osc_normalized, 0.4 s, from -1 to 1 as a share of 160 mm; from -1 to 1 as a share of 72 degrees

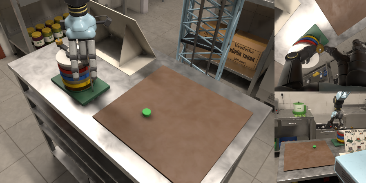R 825 -160 197, 0 0 -100, 79 62 0, 21, tips 0 -24 175, 30 108 170, 0 21 177, -30 105 171. Base. Camera 1326 393 718, -60 -40 -69, -55 84 -1

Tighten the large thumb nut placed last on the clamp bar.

[0.003, -0.003, -0.001, 0.001, -0.001, -0.214, 0.93, 0.000, 0.000, 0.000, 0.000, -0.030, 0.018, 0.000, 0.000, 0.000, 0.000, -0.036, 0.021, 0.000, 0.000, 0.000]
